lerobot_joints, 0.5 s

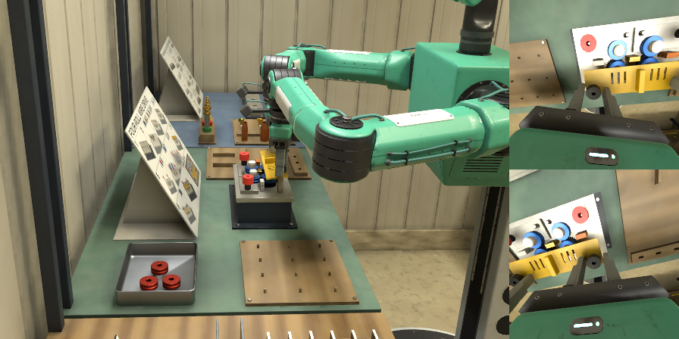R joints 87 33 -81 111 -90 97 -99, 517 -98 131, 0 0 -100, -6 -100 0, 35. L joints 90 30 -85 111 -89 95 -112, 509 69 130, 0 0 -100, -23 -97 0, 35. Torso joints 607. Base. Camera 613 1374 633, -3 -93 -36, -100 2 3
{"right_j1.pos": 87.0, "right_j2.pos": 33.4, "right_j3.pos": -81.4, "right_j4.pos": 111.2, "right_j5.pos": -90.0, "right_j6.pos": 97.1, "right_j7.pos": -99.1, "right_grip.pos": 31, "left_j1.pos": 89.8, "left_j2.pos": 29.6, "left_j3.pos": -84.9, "left_j4.pos": 110.9, "left_j5.pos": -88.8, "left_j6.pos": 94.7, "left_j7.pos": -112.2, "left_grip.pos": 32, "t1.pos": 607.2, "forward.pos": 0.0, "left.pos": 0.0, "turn_left.pos": 0.0}

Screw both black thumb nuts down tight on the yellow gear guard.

{"right_j1.pos": 87.9, "right_j2.pos": 33.3, "right_j3.pos": -82.2, "right_j4.pos": 111.0, "right_j5.pos": -89.4, "right_j6.pos": 96.8, "right_j7.pos": -152.3, "right_grip.pos": 19, "left_j1.pos": 89.8, "left_j2.pos": 29.4, "left_j3.pos": -84.6, "left_j4.pos": 110.7, "left_j5.pos": -88.8, "left_j6.pos": 95.2, "left_j7.pos": -58.8, "left_grip.pos": 18, "t1.pos": 604.8, "forward.pos": -0.1, "left.pos": 0.0, "turn_left.pos": 0.0}
